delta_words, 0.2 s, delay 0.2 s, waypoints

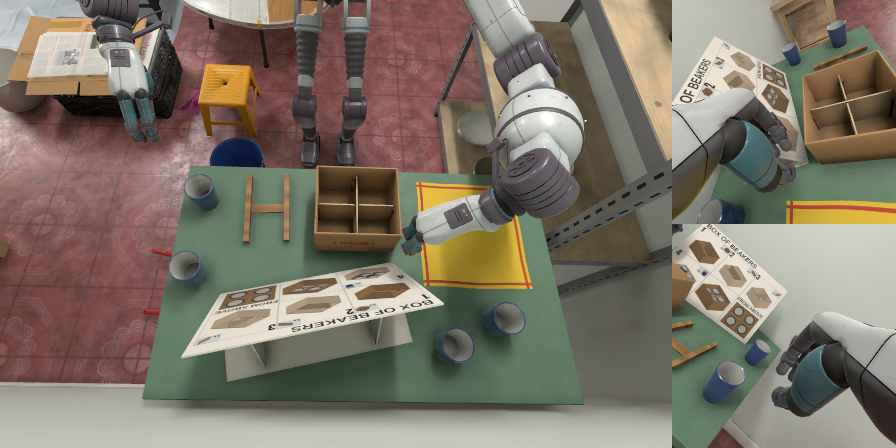R -384 635 485, -1 91 -41, 24 -40 -89, 19, tips 21 38 153, 30 78 154, 6 78 154. L 211 677 257, -2 100 5, 94 0 34, 19, tips 21 -38 153, 29 -78 155, 6 -77 155. Base. Camera 835, 4 92 39, 100 -4 0

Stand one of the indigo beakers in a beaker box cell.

R left 45 down 20 away 10 tipnear 14 cw 7 tipright 8 close 1t500500500i500500500m500500500 L right 70 near 50 ccw 14 tipright 2 open 1t500501500i500500500m499500500 B500500501
